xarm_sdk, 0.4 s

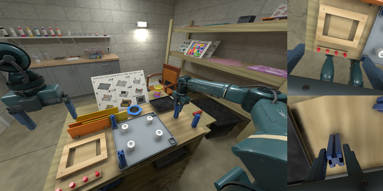R 487 -450 96, 0 0 -100, -100 -3 0, 30. L 447 160 282, 0 0 -100, 0 -100 0, 110. Base. Head -23 33. Camera 111 -35 535, 77 -33 -54, -39 -92 0
right.set_servo_cartesian([487.4, -450.0, 96.5, 179.8, 0.0, -88.5])
right.set_gripper_position(233)
left.set_servo_cartesian([447.0, 160.3, 282.4, 180.0, 0.0, 0.0])
left.set_gripper_position(850)
base.move(0.0, 0.0, 0.0)
head.move(-22.9, 32.8)

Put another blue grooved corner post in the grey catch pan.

right.set_servo_cartesian([487.6, -449.4, 99.5, 179.8, 0.0, -88.3])
right.set_gripper_position(81)
base.move(-0.1, -0.1, 0.0)
